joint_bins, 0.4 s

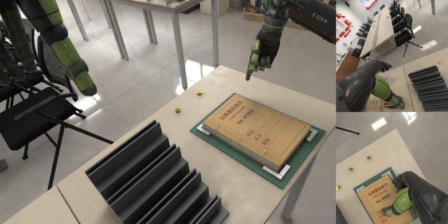R joints 39 70 -12 77 -97 104 -102, 443 -492 136, 5 77 -63, 24 -62 -74, 55, tips 15 -2 125, 15 92 126, 6 44 75, -10 40 66, -21 39 60. L joints 113 7 -53 67 61 -115 49, 515 29 450, 0 0 -100, -100 0 0, 96, tips 15 12 123, 21 -106 124, 4 -106 125, -13 -107 122, -28 -104 102. Torso joints 328. Camera 270 132 567, 49 -57 -66, -83 -53 -16

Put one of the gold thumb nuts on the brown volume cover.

171 105 96 114 83 126 90 112 128 132 128 128 123 128 128 128 128 128 128 128 128 128 128 128 128 128 128 128 128 128 255 128 128 128 128 128 128 128 128 128 128 128 128 128 128 128 128
